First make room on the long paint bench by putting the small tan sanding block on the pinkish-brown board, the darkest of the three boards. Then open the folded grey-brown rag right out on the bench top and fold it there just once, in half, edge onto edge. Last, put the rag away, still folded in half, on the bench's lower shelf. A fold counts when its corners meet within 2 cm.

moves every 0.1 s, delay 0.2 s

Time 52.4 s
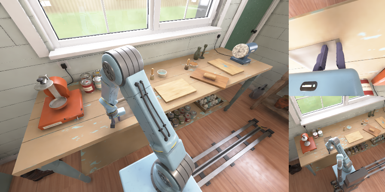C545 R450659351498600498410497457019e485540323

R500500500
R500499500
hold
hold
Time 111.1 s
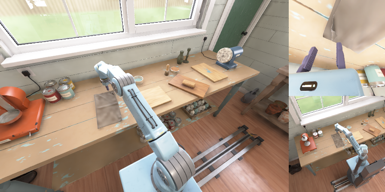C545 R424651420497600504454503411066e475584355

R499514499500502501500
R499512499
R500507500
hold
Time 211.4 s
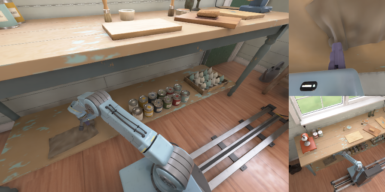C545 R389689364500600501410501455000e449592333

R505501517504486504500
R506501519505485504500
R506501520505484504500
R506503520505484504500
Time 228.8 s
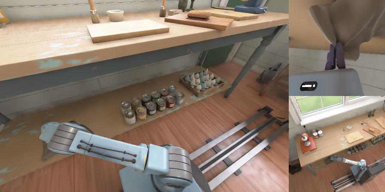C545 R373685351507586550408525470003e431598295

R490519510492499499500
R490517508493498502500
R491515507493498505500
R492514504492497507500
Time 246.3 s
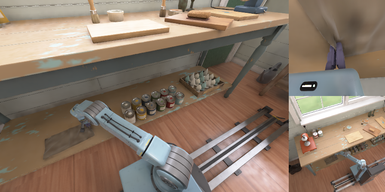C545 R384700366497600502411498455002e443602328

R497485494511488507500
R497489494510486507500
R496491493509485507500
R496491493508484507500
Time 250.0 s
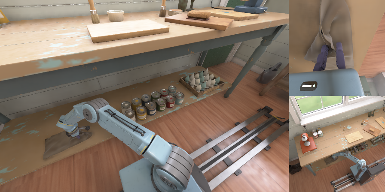C545 R377698341497600498546500411023e444601330

R494480496500500500513
R493480500
R495486501
R497493500
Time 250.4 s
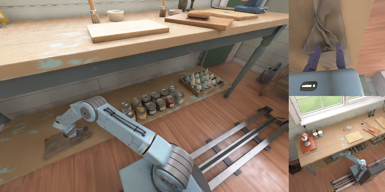C545 R376692337497600498546500411043e444596328

hold
R500500500
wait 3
R500501506498497502489
R500502512496493505471
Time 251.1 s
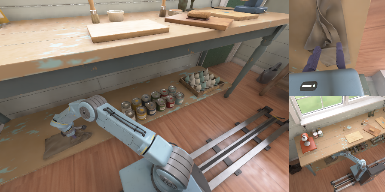C545 R375689337497600498546500411043e444594327

R500502517495491508500
R499502518494489509466
R499505519493489509500
R498508516493489509500
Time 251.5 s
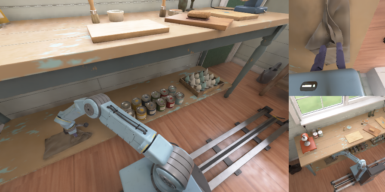C545 R375690342491599493553499415021e448596333

R497509512493490509500
R497511508494491508500
R498513503496494505500
R498513499498497503500
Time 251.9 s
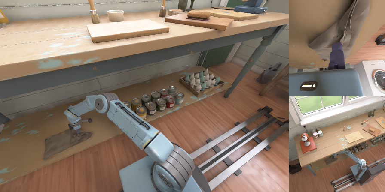C545 R374693349479596479568499427000e455606345

R497511497
R495508494
R493503492
R492500491
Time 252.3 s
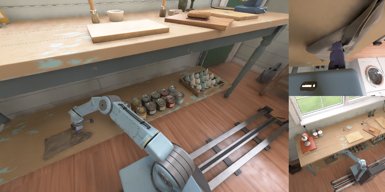C545 R373698349476594476571500430000e455610346

R492498490501500498500
R492498490503500497500
R492497491504500497500
R493499492504500496500
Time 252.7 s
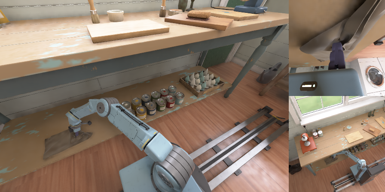C545 R370698345477594476571499430000e452612342

R494500492506500494500
R495502493508500492500
R494502493509499491500
R494503493509500491500
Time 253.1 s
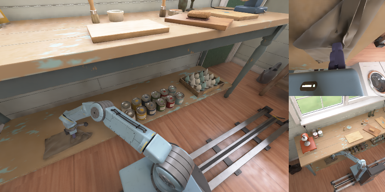C545 R367698341484597483571500430000e446611335

R495503494507500493500
R497502496505500495500
R498501498503500497500
R499500499
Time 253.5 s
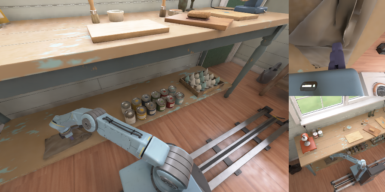C545 R364699338496600495571499430000e439616323

hold
hold
hold
R501503501501500499500
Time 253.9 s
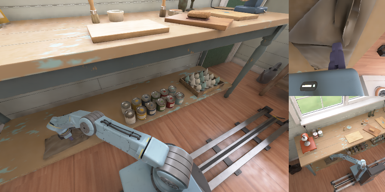C545 R364699338498600497571499430000e438616322

R502505501503500498500
R502504501
hold
R500500501
hold
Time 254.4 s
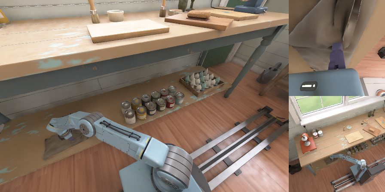C545 R364700338500600500571500430000e437617321

hold
R500501500
R500502500
R500503500
R500504500
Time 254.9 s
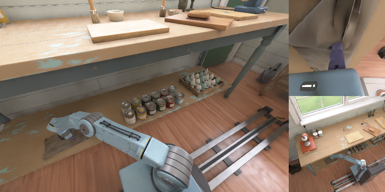C545 R364701338500600500571500430000e437618321

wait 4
R500504500
hold
hold
hold
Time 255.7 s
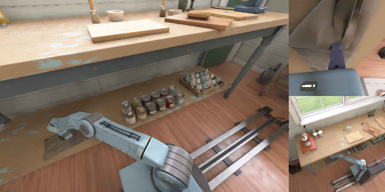C545 R364701338500600500571500430000e437618321

R501503500
hold
hold
R500504500500500499500
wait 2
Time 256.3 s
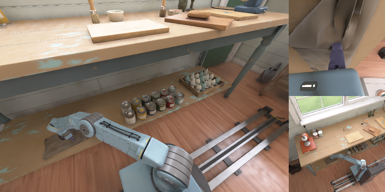C545 R364701338500600500571500430000e437618321

R501504500
hold
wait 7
R503499500
R505499501
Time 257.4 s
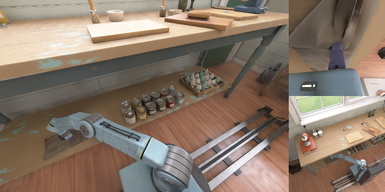C545 R364701339500600500571500430000e437619320

R507500501
R509500501
R509500500
R508501500
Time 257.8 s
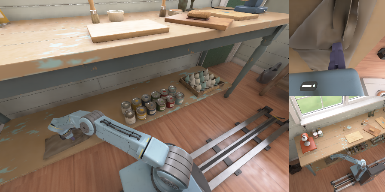C545 R367701339501600500571500430000e438616322

R505501499
hold
hold
R500501500
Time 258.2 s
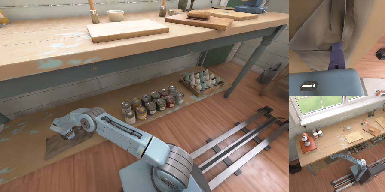C545 R369701339501600500571500430000e439611324

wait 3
R500502500
R500503500
R501503500
R501503500
hold
R501504500
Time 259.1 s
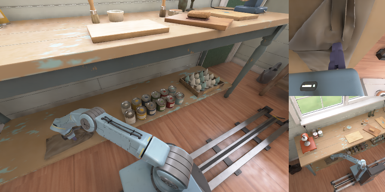C545 R369701339500600500571500430000e439612324

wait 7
R501504500500500500500
hold
hold
hold
R501503500
hold
R501504500
hold
hold
hold
R501493500
R501487499500501500510
R501487500500505500509
R501492500500510500519
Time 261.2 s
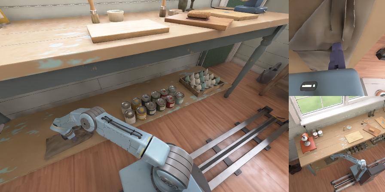C545 R369699339500600500571500430000e440609325

R501492499500514500500
R501492498500517500522
R502492499500518500500
R502492499500518500510
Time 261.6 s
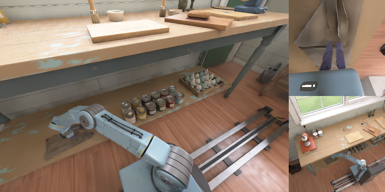C545 R370696338500600500561500421017e440606325

R502492499500517500500
R502493499500515500506
R502495499500511500500
R501497499500506499500
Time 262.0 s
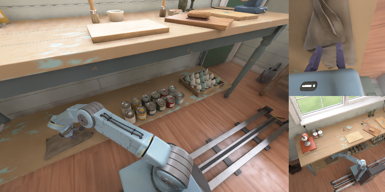C545 R371692338500600500535500406041e441600324

R500498500500503499500
hold
hold
hold
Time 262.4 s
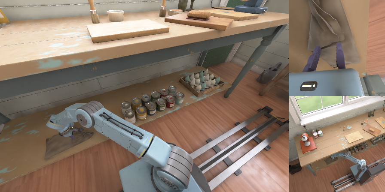C545 R371690338500600500527500404043e441600323

R500501501500505500500
R500501502500509500495
R500502503500513500500
R500502504500517500491
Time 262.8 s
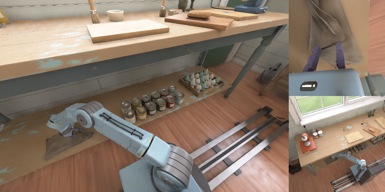C545 R371691338500600500522500403043e440600323

R501502504500518500500
R501502504500518500496
R500503505500518500500
R500503505500519500496
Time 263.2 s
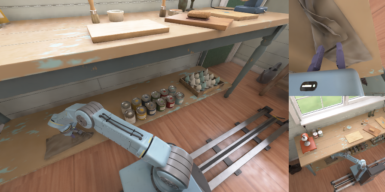C545 R371691340500600499495499400030e440601323

R500503504500519500500
R500502504501519500497
R500502504501519500500
R501502505500518500496
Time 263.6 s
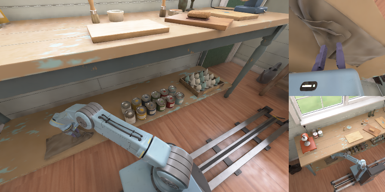C545 R371693342500600500467500406023e440602322

R501503505500518500500
R500502505500519500496
R500502504500519500500
R501502504500518500497
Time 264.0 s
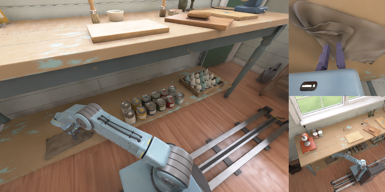C545 R372694344500600500445500417017e439603322

R500503504500517500500
R500503503500517500500
R501504503500514500500
R501504502500510500500
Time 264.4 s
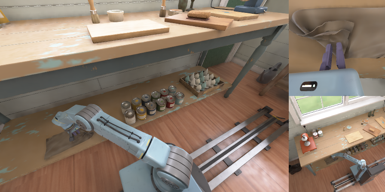C545 R372695345500600500424499435012e439604321

R501510501
R501514499500501500503
R504511495
R505504491500500500495
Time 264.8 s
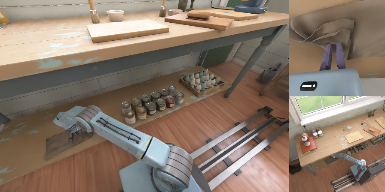C545 R372698346500600500417499444012e438606321

R505503490
R504504492
R503503495
hold
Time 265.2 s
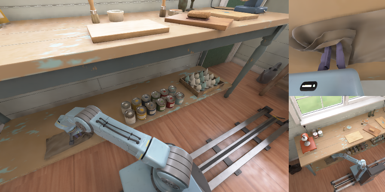C545 R374700343500600500417499445015e438605320

hold
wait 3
R500501500
R500503500
R500504500
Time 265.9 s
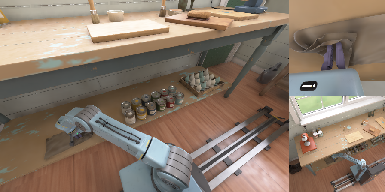C545 R374701342500600500417499444009e438604320

R500505500
hold
R501505500
hold
hold
hold
R501504500
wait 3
R500505500
hold
hold
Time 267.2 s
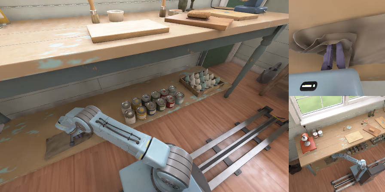C545 R374701342500600500417499445010e438605320

hold
R501504500
hold
R501505500
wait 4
R500495499
R499490498501499499505
R497490497501494499500
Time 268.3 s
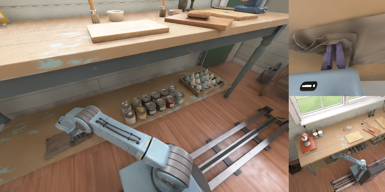C545 R374701342500600500417499445010e438605320

R496493496500489500511
R495494494500486500500
R494494493500484500507
R493494491500482500500
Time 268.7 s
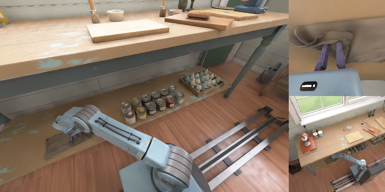C545 R373697340500600500423500436022e438602319

R493493492500482500507
R493493491500482500500
R493494491499483500506
R493495493499484500500
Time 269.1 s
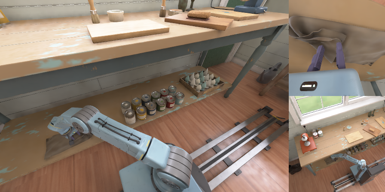C545 R370695337500600501443501418034e437602318

R495496494500487500500
R496497495500490500500
R497497497500493500500
R499499499
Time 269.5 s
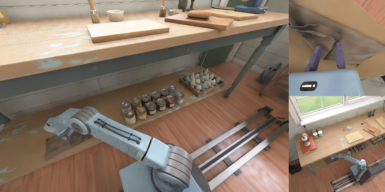C545 R367692333500600500464500407040e437602316

R499499499500499501503
R500500500
hold
hold
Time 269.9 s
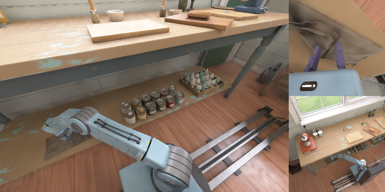C545 R367692333500600500467500406043e437602316

hold
R501501503500505500495
R503502505500510500488
R504503508500514500500
R505503510500516500489
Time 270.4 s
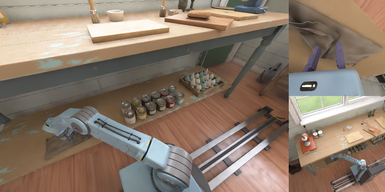C545 R368692334500600500462500407040e437602317

R506503511500518499500
R506503510500519499492
R505504510500519500500
R505504510500518500494
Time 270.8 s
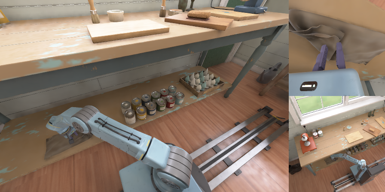C545 R370693338500600500440500420022e438602318

R505503510500517500500
R504503508500515500500
R504506506501510500500
R503509504501506500500
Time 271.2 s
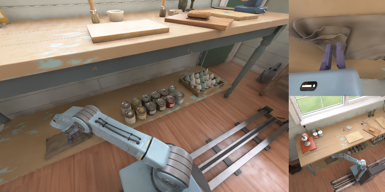C545 R372695342500600500423500436012e438603319

R503511501500503500500
R503512498500501500503
R505509493
R506504489500500500496
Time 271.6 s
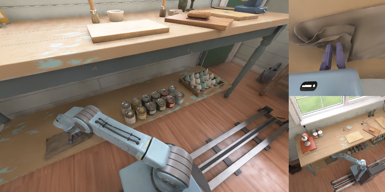C545 R373698344500600500417500445012e438604319

R505502489
R504502491
R503502495
hold
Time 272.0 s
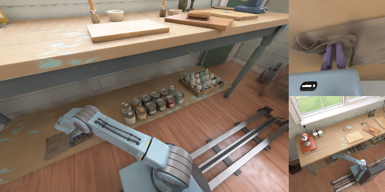C545 R375701340500600501416500445010e438602318

hold
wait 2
R500502500
R500503500
R500504500
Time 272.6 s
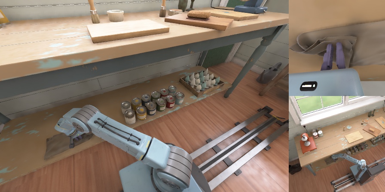C545 R376701339500600501416500445010e438601318

hold
R501504500
hold
hold
R501505500
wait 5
R501504500
hold
hold
R500505500
hold
hold
hold
R501504500
hold
hold
hold
R501505500
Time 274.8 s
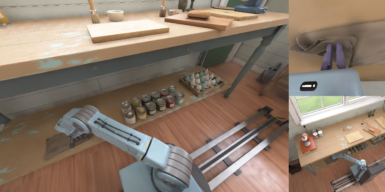C545 R376701339500600501416500445010e437602318

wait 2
R499495499499499500500
R498490498499498500505
R497490498500494500500
R496494497500489500512
R493495495500486500500
R491495495500484500507
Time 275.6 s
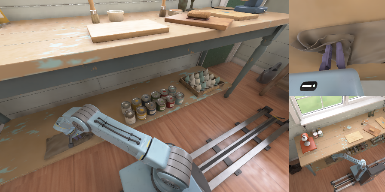C545 R375699338500600500419500442015e438600318

R490495494500482500500
R491495494500482500507
R491495493500482500500
R491495494500483500506
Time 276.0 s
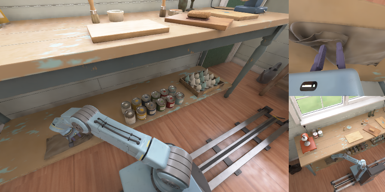C545 R372696336500600500435500424028e437601317

R492496495500485500500
R493497496500486500500
R495497496499490500500
R496498498500494500500
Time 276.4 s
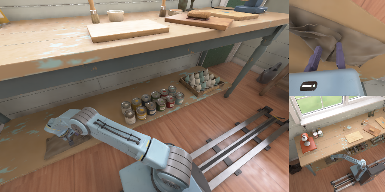C545 R368694333501600500456500410040e436603316

R498499499500497500500
hold
hold
R502506499498498501497
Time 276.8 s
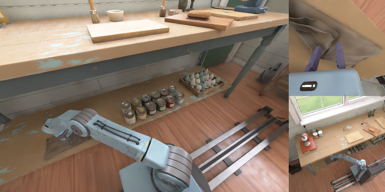C545 R366693332501600500466500406040e436604315

R503511498496497502496
R503513498496498502500
R501511499497499501500
R501510499
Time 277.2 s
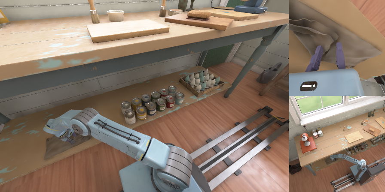C545 R367695332499600497469497405036e437605317

R500509500
R500506500
hold
hold
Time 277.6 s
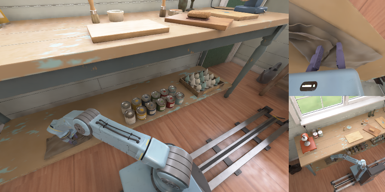C545 R367700331499600494470494405036e437608318

hold
hold
R500501500
hold
R500502500
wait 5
R500502500
hold
hold
R502502505
